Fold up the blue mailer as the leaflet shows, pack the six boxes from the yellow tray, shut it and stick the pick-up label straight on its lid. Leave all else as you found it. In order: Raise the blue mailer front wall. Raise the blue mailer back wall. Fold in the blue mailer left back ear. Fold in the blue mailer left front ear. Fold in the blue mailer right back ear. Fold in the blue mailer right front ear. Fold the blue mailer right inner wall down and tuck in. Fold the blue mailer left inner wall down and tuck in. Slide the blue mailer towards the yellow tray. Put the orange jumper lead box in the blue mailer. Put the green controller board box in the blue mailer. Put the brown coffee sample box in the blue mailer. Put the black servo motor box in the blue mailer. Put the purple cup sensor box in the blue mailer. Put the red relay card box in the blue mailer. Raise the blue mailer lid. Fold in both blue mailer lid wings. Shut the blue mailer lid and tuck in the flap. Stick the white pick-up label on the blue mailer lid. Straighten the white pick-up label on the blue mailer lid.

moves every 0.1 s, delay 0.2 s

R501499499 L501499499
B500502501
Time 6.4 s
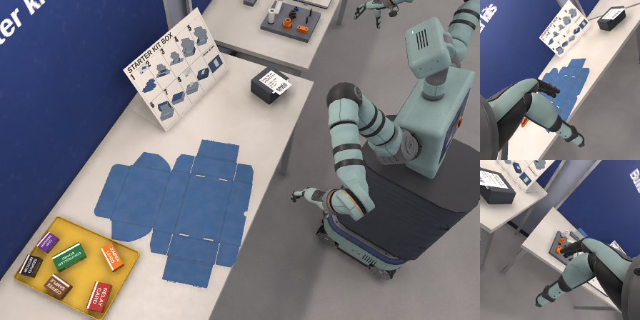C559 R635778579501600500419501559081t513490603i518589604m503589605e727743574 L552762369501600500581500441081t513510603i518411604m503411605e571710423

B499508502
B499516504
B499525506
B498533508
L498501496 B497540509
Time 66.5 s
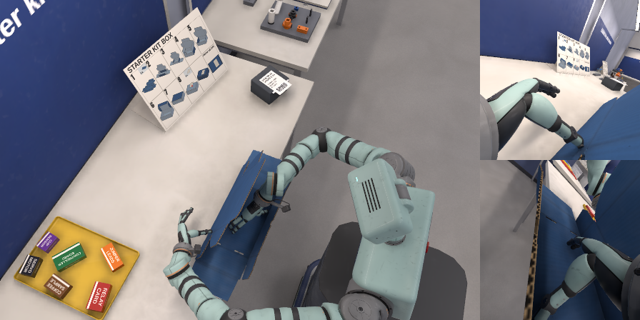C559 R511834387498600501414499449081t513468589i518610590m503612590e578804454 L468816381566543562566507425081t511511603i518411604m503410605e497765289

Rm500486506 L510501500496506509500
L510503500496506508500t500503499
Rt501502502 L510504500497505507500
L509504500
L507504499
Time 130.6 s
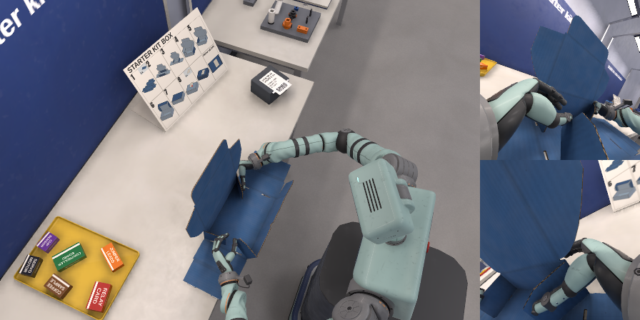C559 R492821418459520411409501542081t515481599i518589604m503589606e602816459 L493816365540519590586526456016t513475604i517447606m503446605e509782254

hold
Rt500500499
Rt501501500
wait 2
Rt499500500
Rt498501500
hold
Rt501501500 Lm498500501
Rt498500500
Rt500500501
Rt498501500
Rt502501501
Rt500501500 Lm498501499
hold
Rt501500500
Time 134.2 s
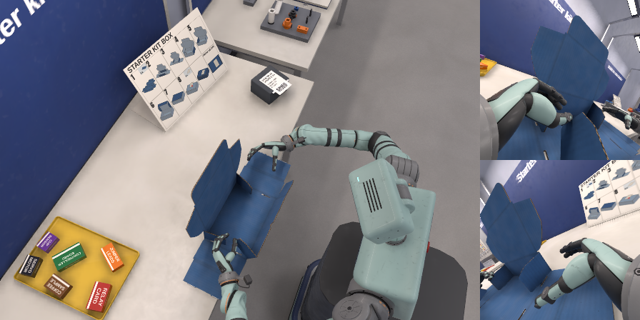C559 R525820439454523414411491545081t513488603i518589604m503589606e637820458 L493816365540519590586526456016t513475604i517447606m504446606e509782254

R534506485502500503500e534505481 Lm497501499
R534507482501500503500
R533507483501500503500
R533507484502500503500
R533507483502500503500 Lm498500500
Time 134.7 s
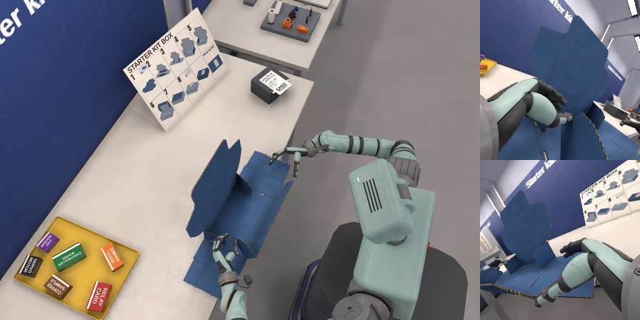C559 R545823433452523416412484546081t513489603i518589604m503589606e657822448 L493816365540519590586526456016t513475604i517447606m503447605e509782254

R532507481501500503500
R529505478501500502500
R520503475501500502500
R505501473
R494499475
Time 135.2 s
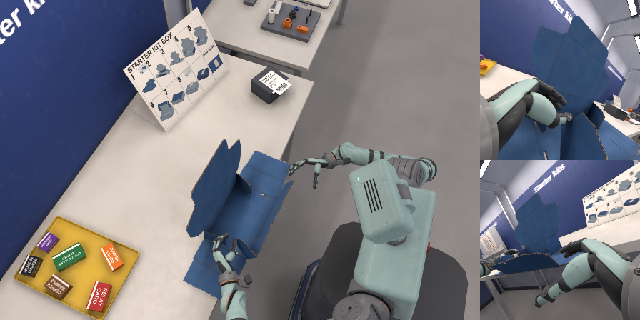C559 R563827423449524417414478546081t513489603i518589604m503589606e673823430 L493816365540519590586526456016t513475604i517447606m503447605e509782254

R493498481
R495498487
Lm498500500
hold
hold
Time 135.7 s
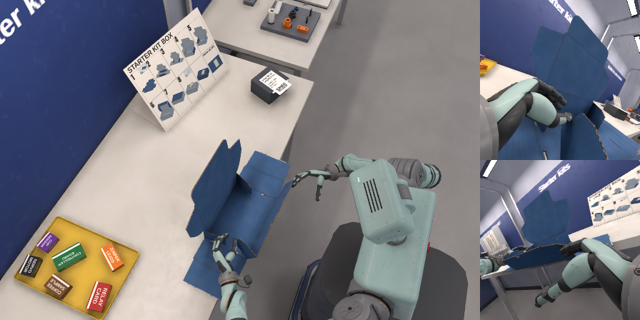C559 R563828412449524417414477546081t513489603i518589604m503589606e674825426 L493816365540519590586526456016t513475604i517447606m503447605e509782254

R497498500
R494496501
R491494503 Lm498499500
R489493504501499501500
R487493505
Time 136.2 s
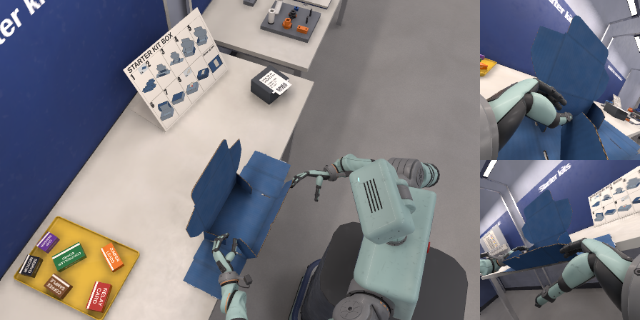C559 R561827412449524417414477546081t513489603i518589604m503589606e673825427 L493816365540519590586526456016t513475604i517447606m503447605e509782254

R486494505501498502500 Lm498499501
R486494503501498502500m501501499
R485494501501498502500i500501500
R485494500501498502500
R485495499501498501500
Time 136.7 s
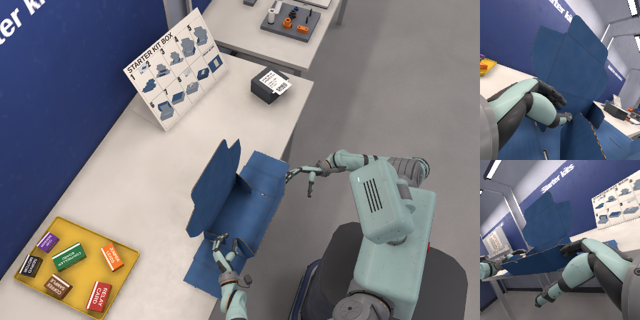C559 R554824414451524416414474543081t513489603i518588604m503589605e666827435 L493816365540519590586526456016t513475604i517447606m503446605e509782254

R486496496501498501500m500501500 Lm498501500
R486496494502497502500i500501499
R487497492502497502500i500501500
R488497490501498502500 Lm499503499
R490497489501498502500
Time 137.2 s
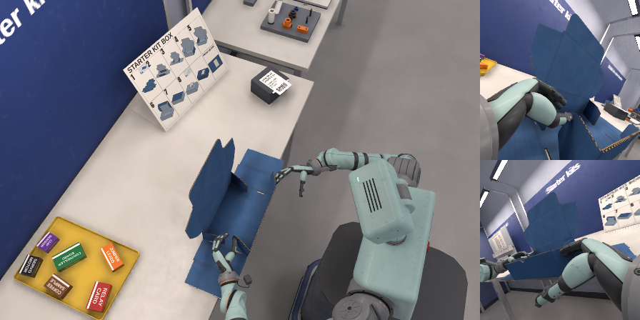C559 R546822413454524414413470538081t513489603i518589604m504589605e657829440 L493817365540519590586526456017t513475604i517447606m503445606e509782254

R492498487m500501501
R494499486i500499500 Lm499502499
R496499485
R498499485
R500500487e496500502
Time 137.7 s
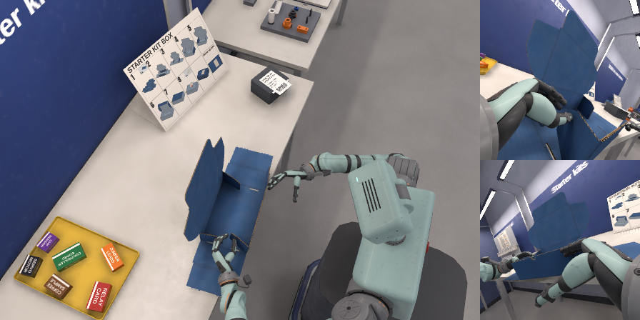C559 R541821407456524413412468536081t513489603i518590604m504590606e651831442 L492817365540519590586525456016t513475604i517447606m503446605e509782254

R501500490m500499499
R501499493
hold
hold
hold
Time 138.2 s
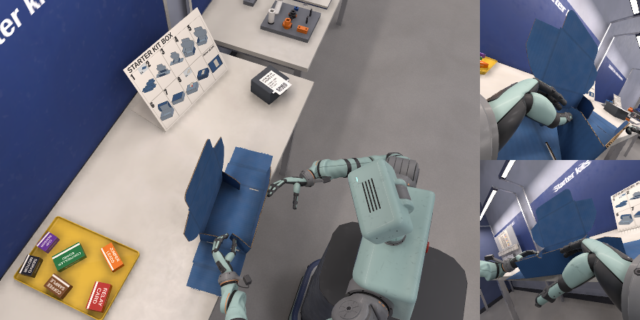C559 R540822401456524413412468536081t513489603i518589604m504589605e649831442 L493817365540519590586525456016t513475604i517447606m503447605e509782254

hold
Lm499500500
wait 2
R503500504500499500500
R506502508
R509503512499499499500
R511503515499499498500
R511503517499498498500
